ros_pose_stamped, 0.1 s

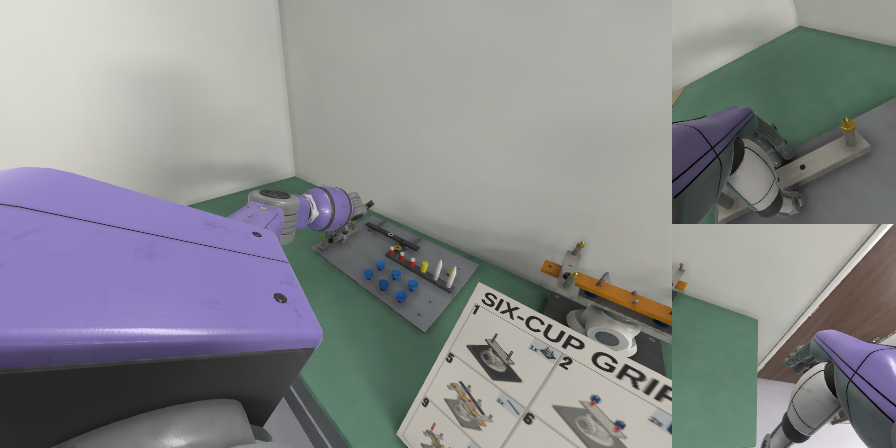R 380 -438 475, 0 0 -100, 98 -18 0, 96, tips 15 -12 123, 21 106 124, 4 106 125, -13 107 122. L 454 704 25, 16 7 -98, 28 -96 -3, 39, tips 15 -20 124, 24 -74 125, 6 -74 125, -10 -40 66. Base. Head 63 32. Camera 127 80 516, 39 76 -52, 89 -45 0
right_pose: {position: {x: 0.3802, y: -0.4380, z: 0.4754}, orientation: {x: 0.767, y: 0.642, z: -0.001, w: 0.000}}
right_gripper: {position: 0.0960}
right_thumb: {thumb_x: 0.0150, thumb_y: -0.0120, thumb_z: 0.1231}
right_index: {index_x: 0.0211, index_y: 0.1057, index_z: 0.1242}
right_middle: {middle_x: 0.0040, middle_y: 0.1062, middle_z: 0.1253}
right_ring: {ring_x: -0.0125, ring_y: 0.1067, ring_z: 0.1216}
left_pose: {position: {x: 0.4545, y: 0.7042, z: 0.0250}, orientation: {x: -0.987, y: -0.138, z: -0.084, w: 0.025}}
left_gripper: {position: 0.0392}
left_thumb: {thumb_x: 0.0151, thumb_y: -0.0198, thumb_z: 0.1244}
left_index: {index_x: 0.0242, index_y: -0.0739, index_z: 0.1254}
left_middle: {middle_x: 0.0064, middle_y: -0.0740, middle_z: 0.1253}
left_ring: {ring_x: -0.0099, ring_y: -0.0403, ring_z: 0.0659}
base: {forward: 0.0000, left: 0.0000, turn_left: 0.000}
head: {pan: 1.101, tilt: 0.550}

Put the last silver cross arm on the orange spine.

right_pose: {position: {x: 0.3803, y: -0.4379, z: 0.4754}, orientation: {x: 0.767, y: 0.642, z: -0.001, w: 0.000}}
right_thumb: {thumb_x: 0.0149, thumb_y: -0.0119, thumb_z: 0.1231}
left_pose: {position: {x: 0.4544, y: 0.7043, z: 0.0250}, orientation: {x: -0.987, y: -0.137, z: -0.084, w: 0.025}}
left_gripper: {position: 0.0325}
left_thumb: {thumb_x: 0.0151, thumb_y: -0.0248, thumb_z: 0.1244}
left_index: {index_x: 0.0242, index_y: -0.0689, index_z: 0.1254}
left_middle: {middle_x: 0.0064, middle_y: -0.0690, middle_z: 0.1253}
left_ring: {ring_x: -0.0099, ring_y: -0.0403, ring_z: 0.0660}
base: {forward: 0.0000, left: -0.0001, turn_left: 0.000}
head: {pan: 1.099, tilt: 0.550}
